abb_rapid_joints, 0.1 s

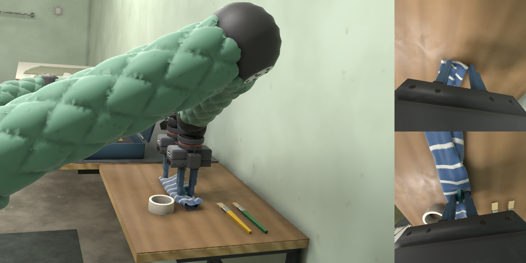R joints 120 8 -119 99 -62 63 170, 699 173 29, 0 0 -100, 100 -6 0, 21. L joints 93 58 -88 111 91 -94 -43, 727 325 16, 0 0 -100, 99 -11 0, 40. Torso joints 482. Camera 215 -846 476, 43 87 -24, 90 -41 11
T_ROB_R: MoveAbsJ [120.0,8.0,-119.3,98.7,-61.6,63.1,169.7], vmax, fine, tool0;
T_ROB_R: g_MoveTo 20.7;
T_ROB_L: MoveAbsJ [92.6,57.8,-88.5,111.1,91.4,-93.7,-43.1], vmax, fine, tool0;
T_ROB_L: g_MoveTo 40.0;
Set_torso [482.5];

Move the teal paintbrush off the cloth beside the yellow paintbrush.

T_ROB_R: MoveAbsJ [120.0,8.1,-119.3,98.8,-61.6,63.1,169.8], vmax, fine, tool0;
T_ROB_R: g_MoveTo 17.7;
T_ROB_L: MoveAbsJ [92.5,57.9,-88.5,111.2,91.3,-93.6,-43.2], vmax, fine, tool0;
